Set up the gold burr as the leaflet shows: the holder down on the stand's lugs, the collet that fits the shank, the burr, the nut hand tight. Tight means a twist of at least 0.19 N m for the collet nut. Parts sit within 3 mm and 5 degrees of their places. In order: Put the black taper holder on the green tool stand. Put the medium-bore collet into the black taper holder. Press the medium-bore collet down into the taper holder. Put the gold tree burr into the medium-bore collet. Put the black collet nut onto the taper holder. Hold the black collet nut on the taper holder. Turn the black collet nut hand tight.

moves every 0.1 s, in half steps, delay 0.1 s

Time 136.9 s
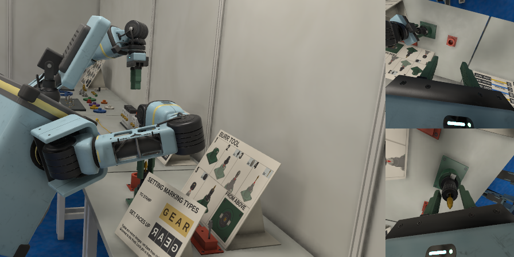C512 R470625623500600500455500411044e503568553 L450559678506599485463516592055e382545699

R500500500502406499500
R500500500500406500500e502512503
R500500500500406500500
R501500502500406500500e502512503
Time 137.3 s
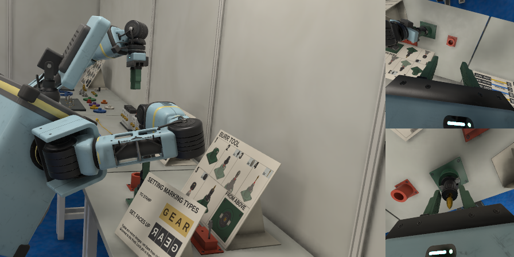C512 R470625623500600500525500403044e504571553 L450559678506599485463516592055e382545699

R500500500500408500500
R500500500500418500500e503512500
R500500500502432499500
R500500500502450499500
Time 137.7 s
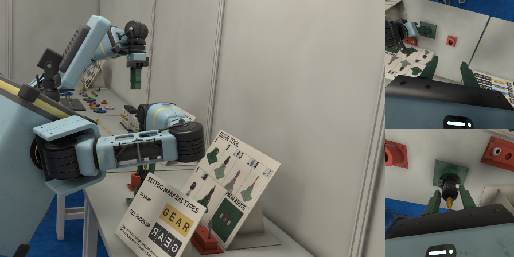C512 R471626623500600500579500438044e504573554 L450559678506599485463516592055e382545699

R500500500500466500500e501508502
R500500500500482500500
hold
hold
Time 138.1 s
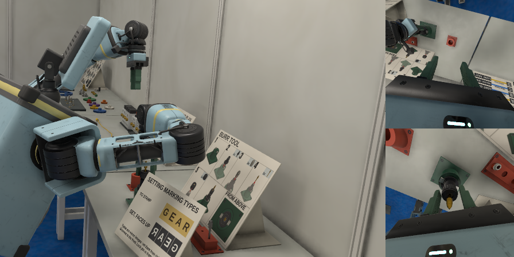C512 R471625623500600501590500457044e504575554 L450559678506599485463516592055e383546699

hold
R500500500500500500494
hold
R500500500500500500494
hold
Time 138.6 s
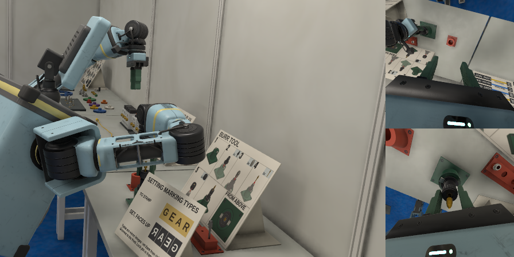C512 R471625623500600501590500457038e504575554 L450559678506599485463516592055e382546699

R500500500500500500494
hold
hold
hold
R500500500500512500500
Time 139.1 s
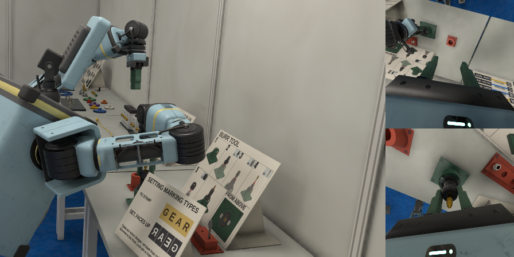C512 R471625623500600501590500457035e504575554 L450559678506599485463516592055e382546699

R500500500500524500500
R500500500498538501500
R500500500498552501500e500498500
R500500500500566500500
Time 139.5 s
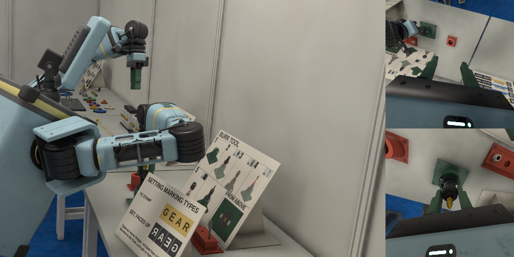C512 R471625623500600500578500438035e504573554 L450559678506599485463516592055e382546699

R500500500500576500500
R500500500500582500500e499492498
R500500500500582500500
R500502500500582500500
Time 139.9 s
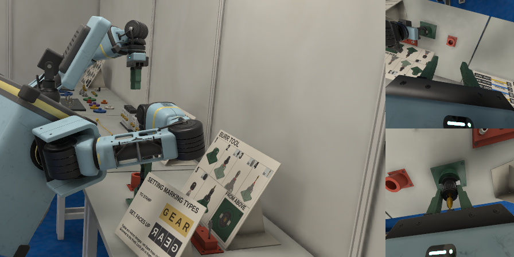C512 R470625623500600500532500405035e504572554 L450559678506599485463516592055e382546699

R500500500500476500500e501508502 L500500500
hold
hold
hold
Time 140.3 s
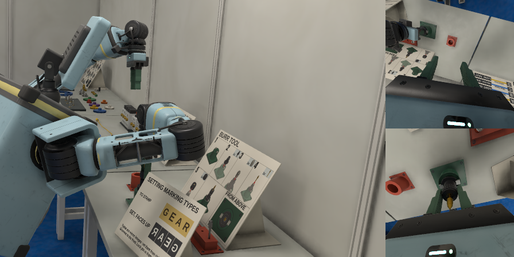C512 R470626623500600500534500406035e504572554 L450559678506599485463516592055e383546699

hold
R500500500500498500490
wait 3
R500500500500500500500
R500500500500502500500
hold
R500500500500504500500
hold
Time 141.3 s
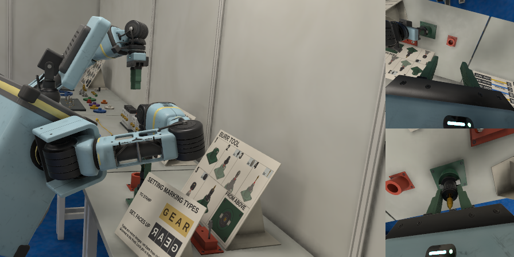C512 R470626623500600500533500406035e504572554 L450559678506599485463516592055e383546699

R500500500500504500500
R500500500500504500500
R500500500500504500500
hold
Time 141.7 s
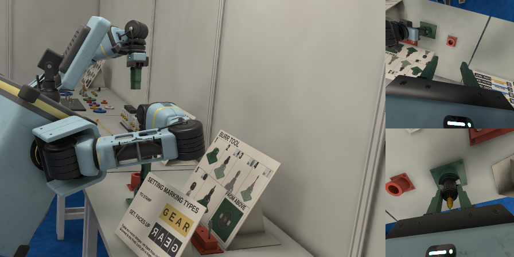C512 R470626623500600500530500405035e504572554 L450559678506599485463516592055e383546699

R500500500500504500500
hold
R500500500500504500500
hold
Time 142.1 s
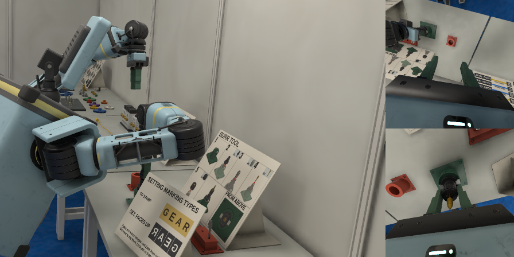C512 R470626623500600500528500404035e504572554 L450559678506599485463516592055e383546699

R500500500500504500500
hold
R500500500500506500500
hold
